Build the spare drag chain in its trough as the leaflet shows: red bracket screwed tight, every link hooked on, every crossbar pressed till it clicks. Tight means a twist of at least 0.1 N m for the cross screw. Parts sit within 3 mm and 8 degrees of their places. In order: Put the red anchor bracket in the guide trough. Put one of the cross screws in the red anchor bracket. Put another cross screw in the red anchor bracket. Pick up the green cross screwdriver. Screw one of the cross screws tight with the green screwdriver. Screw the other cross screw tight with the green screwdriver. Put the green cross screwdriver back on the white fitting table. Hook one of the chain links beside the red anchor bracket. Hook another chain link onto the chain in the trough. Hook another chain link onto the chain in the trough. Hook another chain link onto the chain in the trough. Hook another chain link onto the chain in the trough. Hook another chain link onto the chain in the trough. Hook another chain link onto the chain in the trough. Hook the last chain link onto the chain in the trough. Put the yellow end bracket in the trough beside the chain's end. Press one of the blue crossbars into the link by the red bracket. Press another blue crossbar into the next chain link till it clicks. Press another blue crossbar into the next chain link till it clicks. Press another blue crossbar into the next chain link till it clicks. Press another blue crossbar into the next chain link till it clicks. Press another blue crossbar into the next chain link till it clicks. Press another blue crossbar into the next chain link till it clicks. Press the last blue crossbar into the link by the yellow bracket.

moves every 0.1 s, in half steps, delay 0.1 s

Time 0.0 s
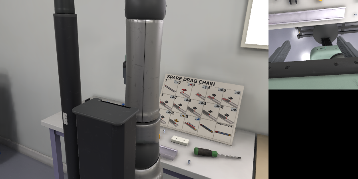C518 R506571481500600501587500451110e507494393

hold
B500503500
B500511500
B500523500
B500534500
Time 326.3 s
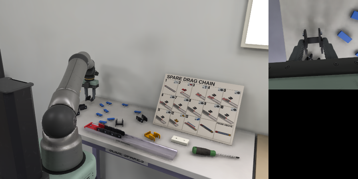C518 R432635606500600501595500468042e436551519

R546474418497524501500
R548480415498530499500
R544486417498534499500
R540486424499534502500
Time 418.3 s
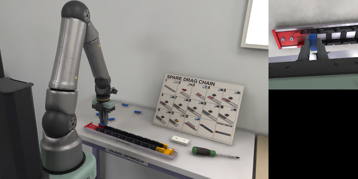C518 R465635513500600500586500450015e449501466

R501506498
R502504501
hold
hold
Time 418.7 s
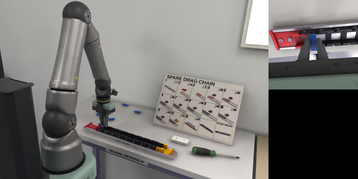C518 R465636513500600501586500450015e449501467

hold
hold
R498502499
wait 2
R501502498
hold
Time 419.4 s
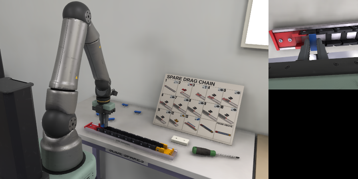C518 R465636512500600501586500450015e449501467

R500504500
R500504500
R500504500
R501504503
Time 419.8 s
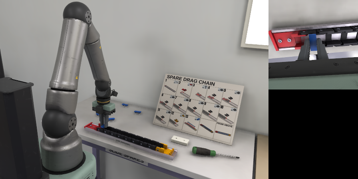C518 R465637512500600500586500450015e450502467

R501504503
R499504502
R500504500
R500504500
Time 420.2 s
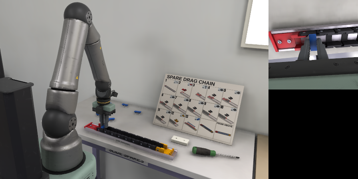C518 R465638513500600501586500450015e450502469

R500504500
R500504500
R501506498
hold
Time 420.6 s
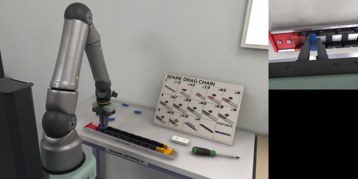C518 R465638512500600500586500450015e450502469

R503508499
R503510499
R500512500500502500500
R500514500
R500516500500500500500
R500518500
R500500500
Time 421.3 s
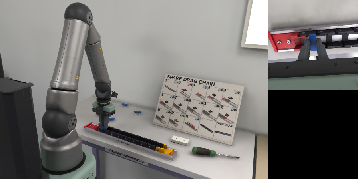C518 R465638512500600501586500449015e450502469

hold
hold
hold
hold
R500502500
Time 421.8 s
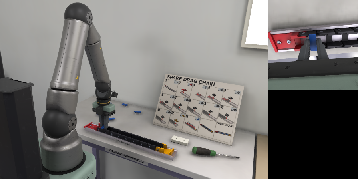C518 R465638512500600501586500449015e450502469

R500504500
R500510500
R500514500
R500518500
R500520500
hold
hold
R500522500
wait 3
R500520500
hold
hold
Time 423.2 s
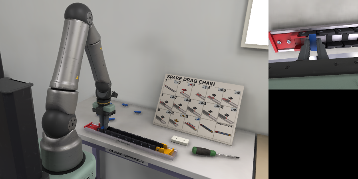C518 R465638512500600501586500449015e450503469

R500522500
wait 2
R500508500
R498514499
hold
R497510501
R497508501
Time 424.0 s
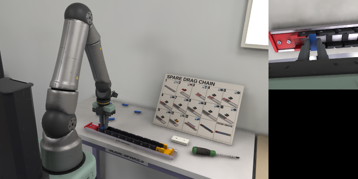C518 R465638512500600501586500449015e450502469

R497506501
hold
R499504502
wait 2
R498502499
hold
R498500499
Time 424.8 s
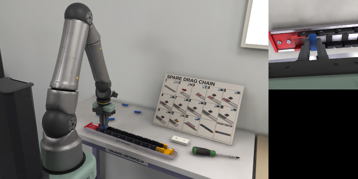C518 R465638512500600501586500449015e450502469

R497498501
hold
R499498502
hold
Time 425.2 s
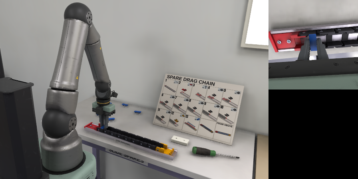C518 R465638512500600500586500449015e450502469

hold
hold
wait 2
R500502500
hold
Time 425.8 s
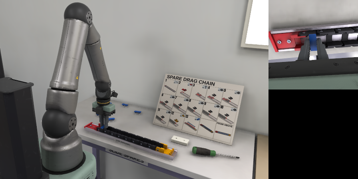C518 R465638512500600501586500449015e450502469

hold
hold
R499500502500500500514
R499500502500500500511
R500500500
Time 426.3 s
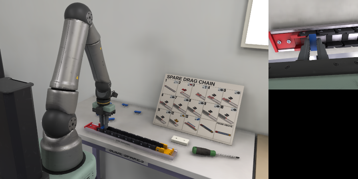C518 R465638513500600501586500449026e450502469

hold
hold
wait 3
R502488501
R503474506500502500500
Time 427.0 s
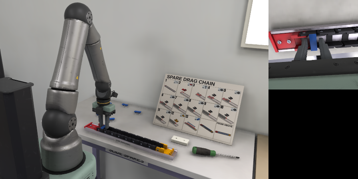C518 R465637513500600501586500449026e450502468

R501460526500508500500
R502458545500516500500
R506470551500524500500
R506486550500530500505
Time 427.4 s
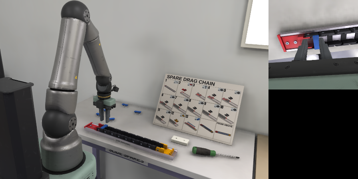C518 R466630519500600501581500442026e448501466

R506494547500532500500
R504496541500532500500
R506500538500532500500
R508502539500532500500
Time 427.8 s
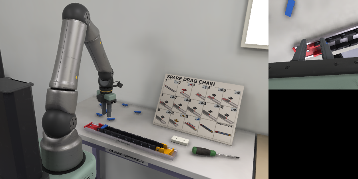C518 R467628529500600500565500424031e448504472

R506502542500532500500
R506502542500534500506
R507506545502532501500
R508508546503532499496
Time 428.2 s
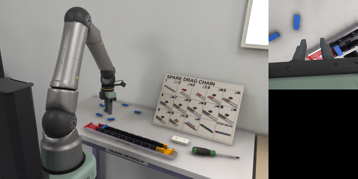C518 R468629539500600500543500410037e447507479

R508514551501530498500
R505520553500526500500
R503520536500516500500
R498516515500506500500
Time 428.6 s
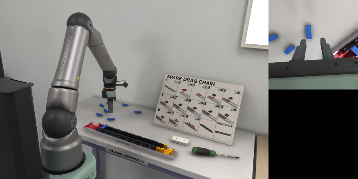C518 R470632549500600500523500403034e447513488

R499510506
R501508503
R501504503
R499502502
